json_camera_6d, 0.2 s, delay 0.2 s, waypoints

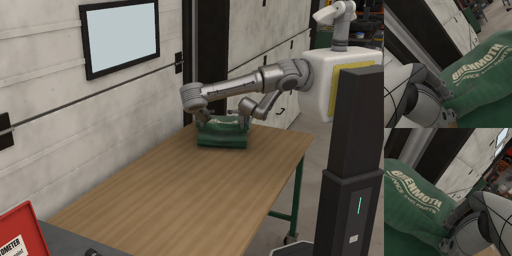R 272 -12 2143, 3 79 61, 11 -61 79, 5, tips 17 41 134, 25 61 135, 7 62 135, -11 57 132. L 53 -19 2168, 3 79 61, -11 61 -79, 4, tips 17 -43 133, 26 -63 136, 6 -65 136, -12 -57 131. Base. Camera 1697, -1 -93 -37
{"right": {"position": [0.272, -0.012, 2.143], "rotation": [-0.994, -0.039, 0.106, 0.108, -0.608, 0.787], "gripper": 0.005, "thumb": [0.017, 0.041, 0.134], "index": [0.025, 0.061, 0.135], "middle": [0.007, 0.062, 0.135], "ring": [-0.011, 0.057, 0.132]}, "left": {"position": [0.053, -0.019, 2.168], "rotation": [0.993, 0.039, -0.108, -0.110, 0.608, -0.786], "gripper": 0.004, "thumb": [0.017, -0.043, 0.133], "index": [0.026, -0.063, 0.136], "middle": [0.006, -0.065, 0.136], "ring": [-0.012, -0.057, 0.131]}, "base": [0.000, 0.000, 0.000]}

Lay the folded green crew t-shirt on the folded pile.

{"right": {"position": [0.270, -0.003, 2.138], "rotation": [-0.993, -0.038, 0.107, 0.108, -0.621, 0.776], "gripper": 0.000, "thumb": [0.018, 0.055, 0.129], "index": [0.023, 0.052, 0.131], "middle": [0.007, 0.058, 0.133], "ring": [-0.011, 0.057, 0.131]}, "left": {"position": [0.052, -0.011, 2.162], "rotation": [0.993, 0.039, -0.109, -0.109, 0.621, -0.776], "gripper": 0.000, "thumb": [0.018, -0.055, 0.128], "index": [0.024, -0.052, 0.132], "middle": [0.007, -0.059, 0.133], "ring": [-0.012, -0.059, 0.131]}, "base": [0.000, 0.000, -0.001]}
